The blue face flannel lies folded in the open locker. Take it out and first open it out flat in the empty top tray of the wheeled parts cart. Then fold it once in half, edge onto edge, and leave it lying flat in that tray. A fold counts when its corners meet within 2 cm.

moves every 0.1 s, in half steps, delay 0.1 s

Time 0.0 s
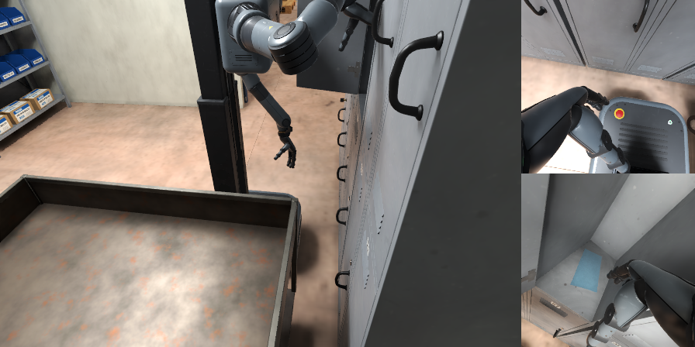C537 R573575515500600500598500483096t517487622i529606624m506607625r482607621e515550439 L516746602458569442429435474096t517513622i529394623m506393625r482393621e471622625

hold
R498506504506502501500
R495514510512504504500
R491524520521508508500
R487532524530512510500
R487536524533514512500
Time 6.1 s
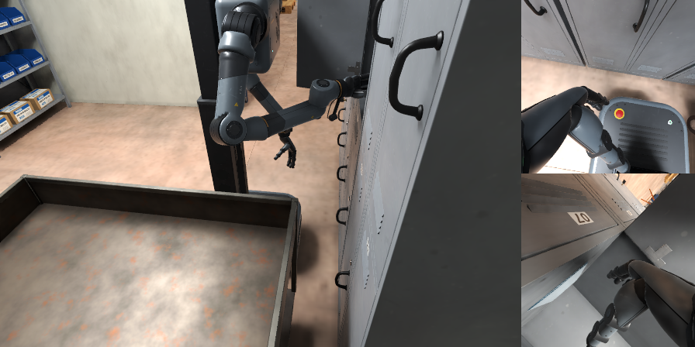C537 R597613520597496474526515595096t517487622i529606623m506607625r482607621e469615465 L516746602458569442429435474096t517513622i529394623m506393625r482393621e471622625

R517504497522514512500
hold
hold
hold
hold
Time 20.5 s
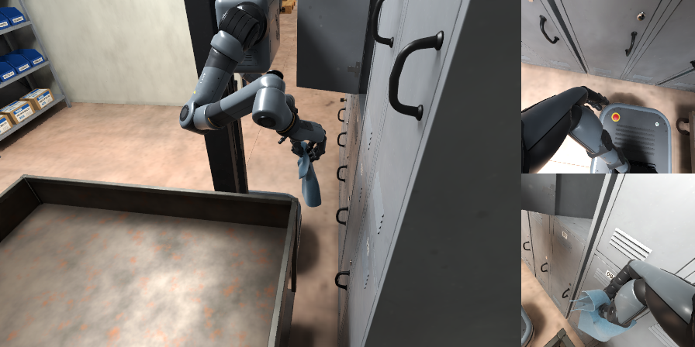C537 R523624441504598522599494512002t515528623i523547624m506547624r487548621e441613484 L522721601458569442429435474096t517513622i529394623m506393625r482393621e459612637

R428500432490524504500
R426500433490524504500
R424502434491522505500
R425502436491522505500
R422504438491522505500
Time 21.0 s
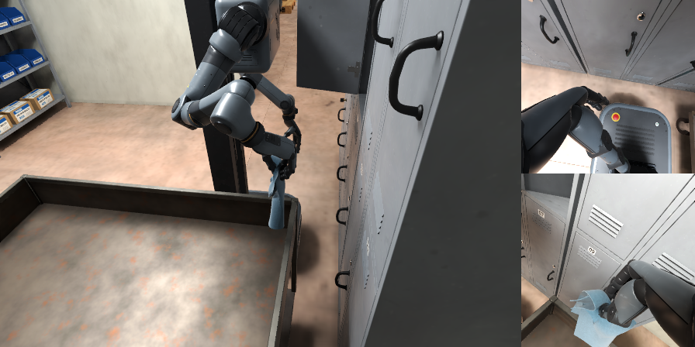C537 R505624425504599514600497493002t515528623i523547624m506547624r487548621e436610487 L522721601458569442429435474096t517513622i529394623m506393625r482393621e459612637

R420504439491522505500
R420504441490522504500
R420502441489522505500
R419504444490522506500
R420504446491522505500
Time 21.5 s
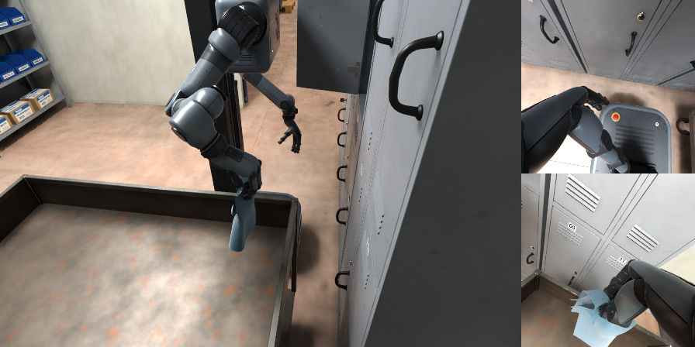C537 R483625408502600505596499473002t515528623i523547624m506547624r487548621e432607488 L522721601458569442429435474096t517513622i529394623m506393625r482393621e459612637

R433502456493518504500
R453500470495512503500
R476500484497506502500
hold
hold
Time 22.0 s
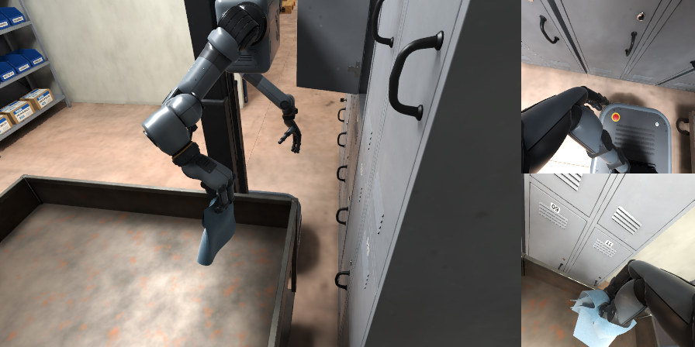C537 R470626399500600500592500462002t515528623i523547624m506547624r487548621e430604487 L522721601458569442429435474096t517513622i529394623m506393625r482393621e459612637

hold
hold
hold
hold
hold
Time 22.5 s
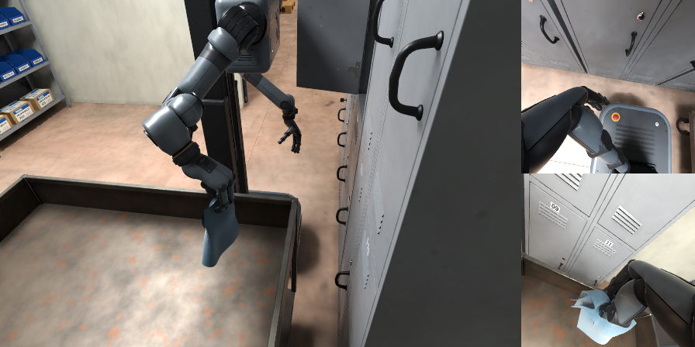C537 R470626399500600500592500462002t515528623i523547624m506547624r487548621e430604487 L522721601458569442429435474096t517513622i529394623m506393625r482393621e459612637

R500502500e504508500 L500502500
R500508500e504514500 L500510500e500510500
R500520500e503524501 L500520500e500520500
R500534500e501534502 L500534500e500534500
R500546500e499542503 L500546500e503542501
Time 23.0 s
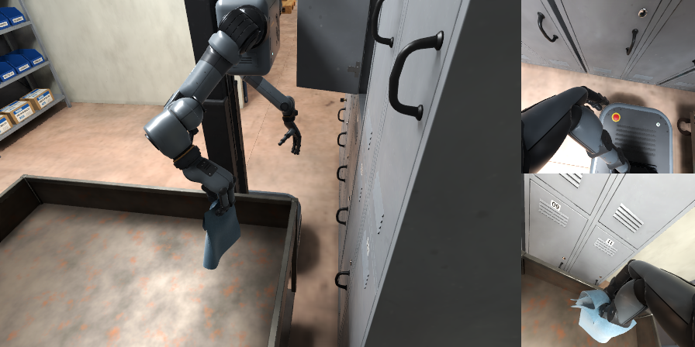C537 R470630399500600500592500462002t515528623i523547624m506547624r487548621e430609488 L522726601458569442429435474096t517513622i529394623m506393625r482393621e459616637

R500550500e499544503 L500550500e504546500
R500548500e501544502 L500548500e503546498
R500542500e501542502 L502542499e502542499
R500540500e501540502 L500540500e500540500
R500538500e500540500 L500538500e498538501
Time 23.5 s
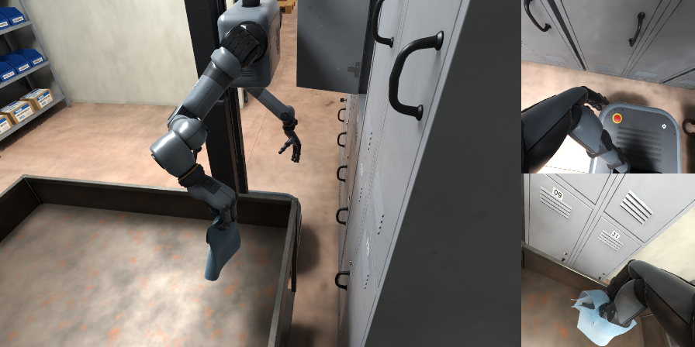C537 R470642399500600500592500462002t515528623i523547624m506547624r487548621e431619488 L522737601458569442429435474096t517513622i529394623m506393625r482393621e460626636

R500538500e500540500 L500538500e498540501
R500540500e500542500 L501542502e500542500
R500542500e500542500 L500544500e500542500
R500542500e500542500 L500542500e500542500
R500540500e498542501 L500540500e500540500
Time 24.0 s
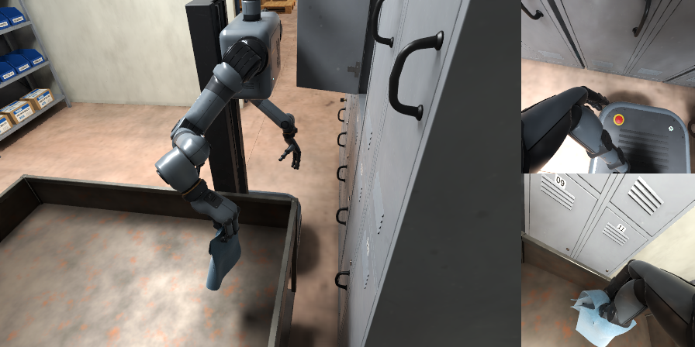C537 R470653399500600500592500462002t515528623i523547624m506547624r487548621e431630488 L522749601458569442429435474096t517513622i529394623m506393625r482393621e460637637

R500538500e498540501 L500538500e497540499
R500534500e499540498 L500534500e496538500
R500524500e498536497 L500526500e492532502
R501512502
R500502500
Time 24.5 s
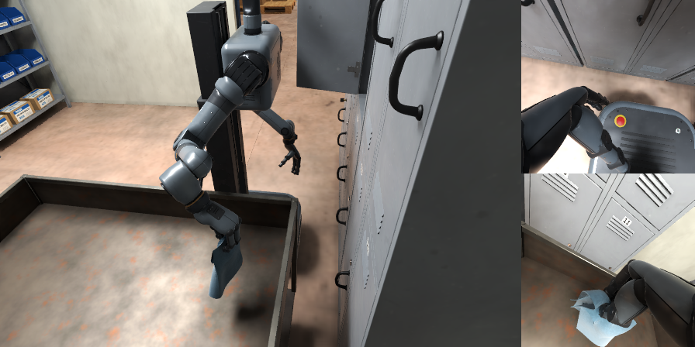C537 R470662399500600500592500462002t515528623i523547624m506547624r487548621e430641487 L522757601458569442429435474096t517513622i529394623m506393625r482393621e459648637

hold
hold
L500502500
hold
hold
hold
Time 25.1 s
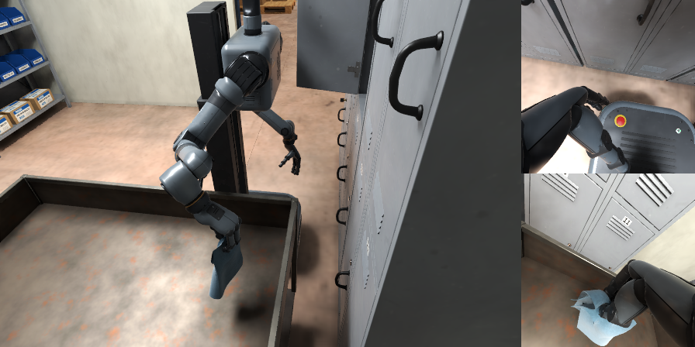C537 R470662399500600500592500462002t515528623i523547624m506547624r487548621e430641487 L522757601458569442429435474096t517513622i529394623m506393625r482393621e459648637

hold
E498500
E484500
E458501
E424502
E393502
E369502
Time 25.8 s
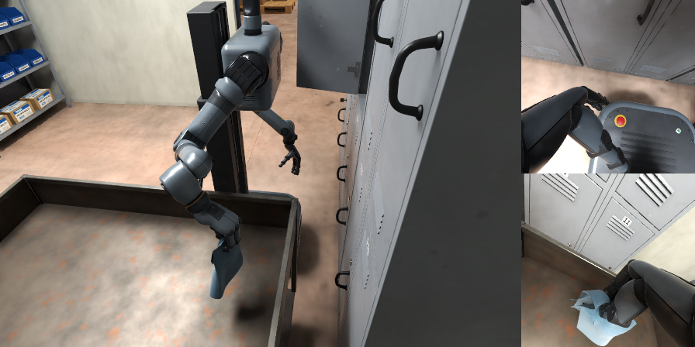C537 R470662399500600500592500462002t515528623i523547624m506547624r487548621e430641487 L522758601458569442429435474096t517513622i529394623m506393625r482393621e459648637

E357503
E356503
E368503
E392502
E425501
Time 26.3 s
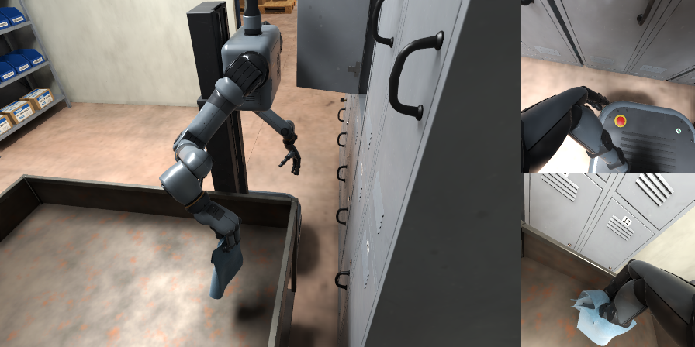C537 R470662399500600500592500462002t515528623i523547624m506547624r487548621e430641487 L522758601458569442429435474096t517513622i529394623m506393625r482393621e459648637

hold
hold
hold
hold
hold
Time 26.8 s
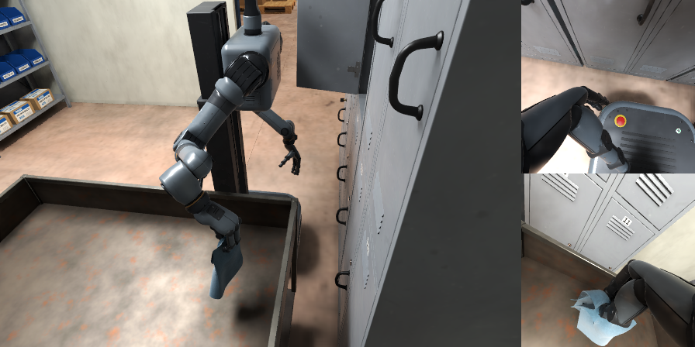C537 R470662399500600500592500462002t515528623i523547624m506547624r487548621e430641487 L522758601458569442429435474096t517513622i529394623m506393625r482393621e459648637

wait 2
R497516488501496506500
R491536475504490514500
R486556463507482521500
R479568460507480525500
R472570471508482529500
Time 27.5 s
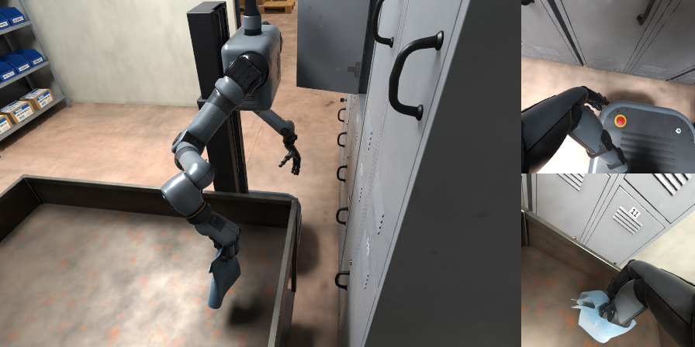C537 R468669394491600503595510469002t515528623i523547624m506547624r487548621e431639481 L522758601458569442429435474096t517513622i529394623m506393625r482393621e459648637

R464566488508488531500
R458560505506494534500
R454556518506498534500
R452552524506500534500
R449550528508500535500
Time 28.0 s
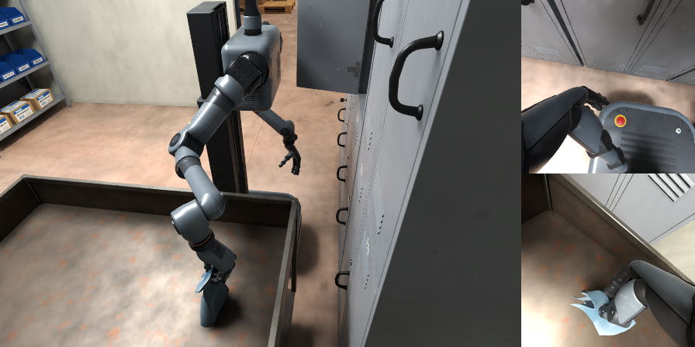C537 R457686392462592508590538480002t515528623i523546623m506547624r487548621e431635475 L522758601458569442429435474096t517513622i529394623m506393625r482393621e459648637

R447546529508500533500
R445540529506500532500
R441534531505500528500
R440530533505500528500
R438526534507500527500
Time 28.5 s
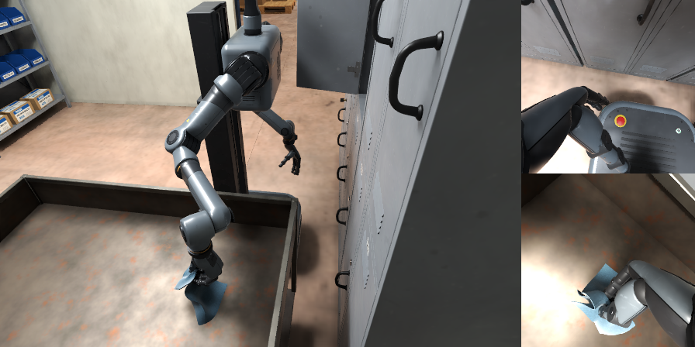C537 R441698400437576514574565483002t515528623i523546623m506547624r487548621e428633478 L522758601458569442429435474096t517513622i529394623m506393625r482393621e459648637

R438526534507500525500
R441528531505500524500
R449530526504500520500
R466532518501500508500
R485532508497500494500
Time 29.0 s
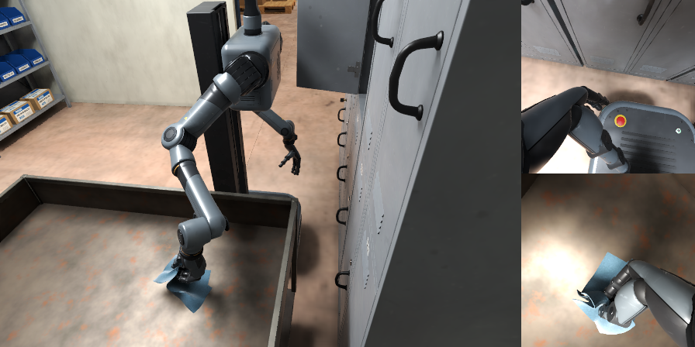C537 R424705409422559518558580487002t515527623i523546623m506547624r487548621e425632481 L522758601458569442429435474096t517513622i529394623m506393625r482393621e459648637

R494522503496500480500
R498510500494500468500
R498502500492500465500
R498500500490500463500
R496502500492500463500
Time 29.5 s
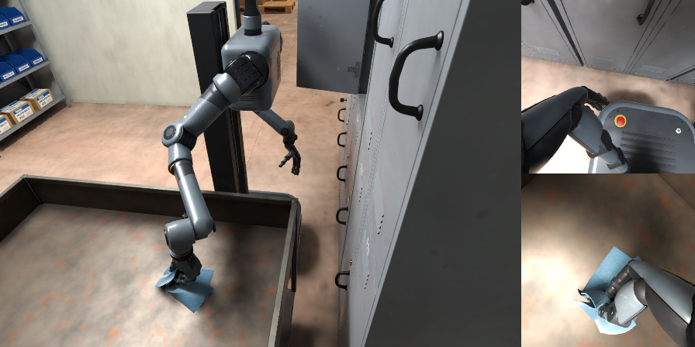C537 R422710410434574515572567484002t515527623i523546623m506547624r487548621e423633486 L522758601458569442429435474096t517513622i529394623m506393625r482393621e459648637

R496502500492500463500
R498502500492500463500
R496504500492500463500
R498504498492500463500
R498504500492500463500
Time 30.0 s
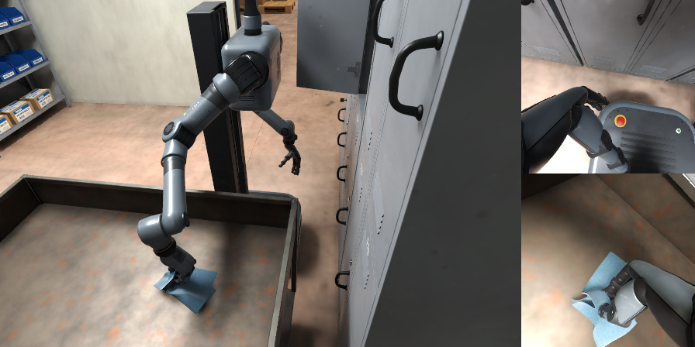C537 R423712409464593508591537480002t516528623i523547624m506547624r487548621e422634491 L522758601458569442429435474096t517513622i529394623m506393625r482393621e459648637

R496504500492500463500
R496506500492500465500
R498504500492500471500
R498502500496500480500
R500502500499500490500
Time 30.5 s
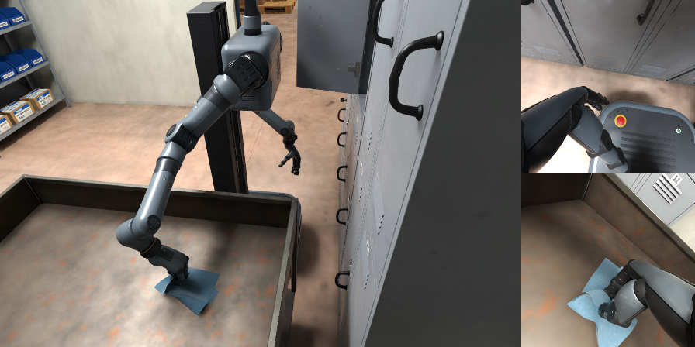C537 R423713409496600500597504478002t516528623i523547624m506547624r487548621e424636490 L522758601458569442429435474096t517513622i529394623m506393625r482393621e459648637

R500500500500500496500
hold
hold
hold
R500502500
R500504500
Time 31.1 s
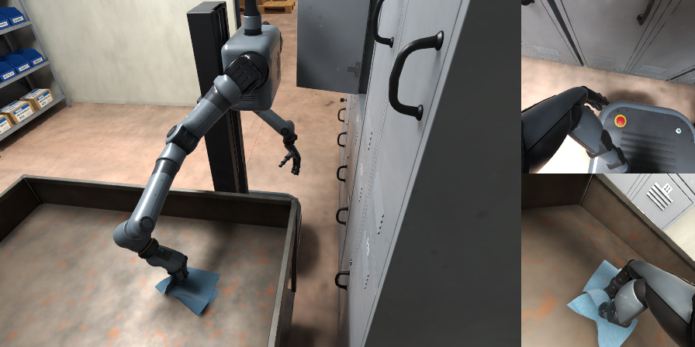C537 R423713409501600500598499478002t516528623i523547624m506547624r487548621e425636489 L522758601458569442429435474096t517513622i529394623m506393625r482393621e459648637

R500504500
R500504500i500496498
R498500500t502507499i500501500m500502500r500503500
R494496503t501507500i501506501m500507500r499507500
R492494503t501501501i501515502m500512501r499513500
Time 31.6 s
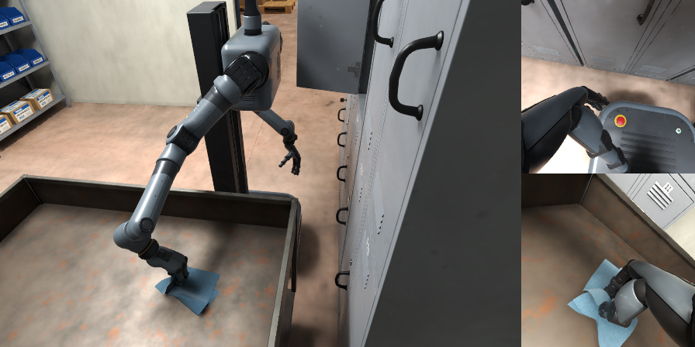C537 R423714409501600500598499478003t516529623i524549624m506549625r487550621e425636489 L522758601458569442429435474096t517513622i529394623m506393625r482393621e459648637

R492498503t501505500i501510500m500510500r499508500
R490498503t501498500i501513499m500511500r499509500
R490500503t500501500i500503500m500503500r500502500
R492500503t500495500i501505500m500506500r499506500
R492500503t500497500i500501500m500503500r500503500
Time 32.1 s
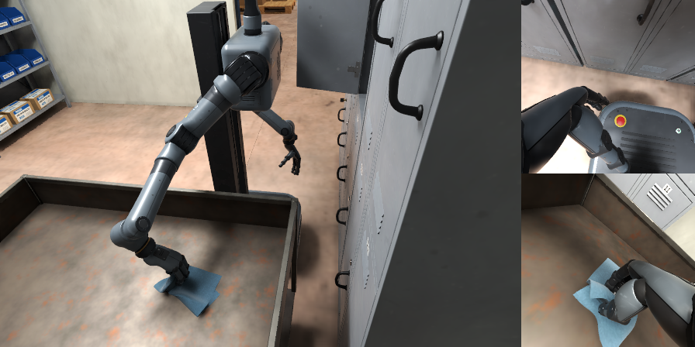C537 R420713410501600500598499478016t517531624i525564625m506563625r486563621e425636489 L522758601458569442429435474096t517513622i529394623m506393625r482393621e459648637

R492500503t500492500i501507500m500508500r499508500
R492500503t500498500i500502500m500502500r500502500
R492500503t500494500i501506500m500506500r499506500
R492500503t500490500i501509500m500509500r499510500
Rt500485500i501514500m500515500r499512500
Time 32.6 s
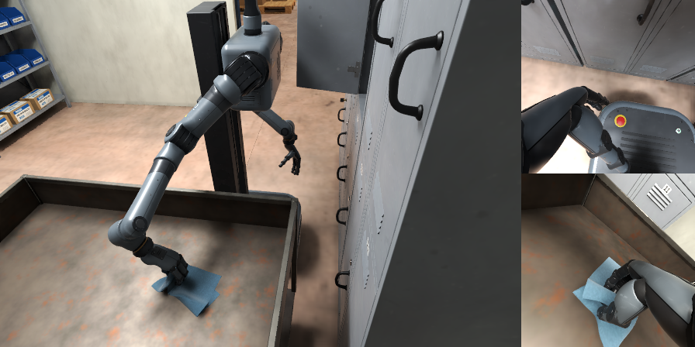C537 R418713411501600499598499478030t517524624i526570625m506570625r485570621e424635489 L522758601458569442429435474096t517513622i529394623m506393625r482393621e459648637

Rt500483500i502516500m500517500r499514500
R500498500t500482500i502517500m500517500r499516500
Rt500482500i502517500m500517500r498517500
Rt500482498i501513500m500517499r498519500
Rt500488498i501509500m500513500r499512500
